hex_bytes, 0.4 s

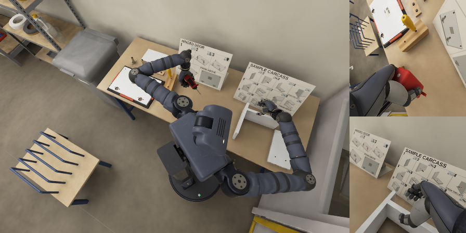R 427 1099 509, -37 91 19, 30 -7 95, 49, tips 15 15 124, 21 79 125, 4 79 125, -12 80 121, -28 81 109. L -9 1051 716, 53 79 -31, 81 -58 -8, 27, tips 39 -28 121, 18 -75 125, 3 -65 124, -12 -62 121, -27 -67 109. Base. Camera 1282, -10 91 40, 99 11 0

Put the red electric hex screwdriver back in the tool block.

8008008008008008007CC80080080080080080080080080080080080080080080083F58556EAFC961929E02800800800800800800800800800800800800800800800800800800
